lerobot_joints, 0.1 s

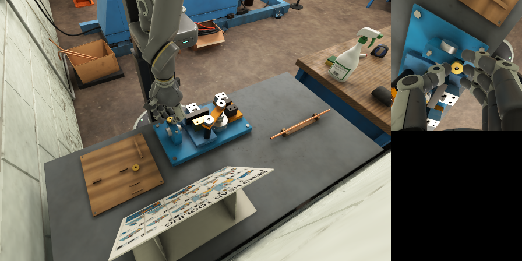R joints -19 29 -43 123 20 46 98, 482 -131 129, 0 0 -100, -91 -42 0, 21, tips 0 -22 176, 30 17 176, 0 22 178, -30 18 176. Torso joints 841. Base. Camera 967 -287 729, -51 29 -81, 47 88 2
{"j1.pos": -19.5, "j2.pos": 29.3, "j3.pos": -42.6, "j4.pos": 122.7, "j5.pos": 20.0, "j6.pos": 45.6, "j7.pos": 98.2, "grip.pos": 14, "thumb_x.pos": 0.0, "thumb_y.pos": -22.4, "thumb_z.pos": 175.7, "index_x.pos": 30.3, "index_y.pos": 17.0, "index_z.pos": 176.5, "middle_x.pos": 0.0, "middle_y.pos": 21.7, "middle_z.pos": 178.1, "ring_x.pos": -30.3, "ring_y.pos": 18.0, "ring_z.pos": 176.3, "t1.pos": 840.6, "forward.pos": 0.0, "left.pos": 0.0, "turn_left.pos": 0.0}

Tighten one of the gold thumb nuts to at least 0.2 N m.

{"j1.pos": -25.6, "j2.pos": 32.8, "j3.pos": -50.1, "j4.pos": 122.9, "j5.pos": 25.7, "j6.pos": 48.4, "j7.pos": 120.1, "grip.pos": 4, "thumb_x.pos": 0.0, "thumb_y.pos": -15.6, "thumb_z.pos": 173.7, "index_x.pos": 30.3, "index_y.pos": 16.5, "index_z.pos": 176.4, "middle_x.pos": 0.0, "middle_y.pos": 13.8, "middle_z.pos": 175.5, "ring_x.pos": -30.3, "ring_y.pos": 17.9, "ring_z.pos": 176.2, "t1.pos": 840.5, "forward.pos": 0.1, "left.pos": 0.0, "turn_left.pos": 0.0}
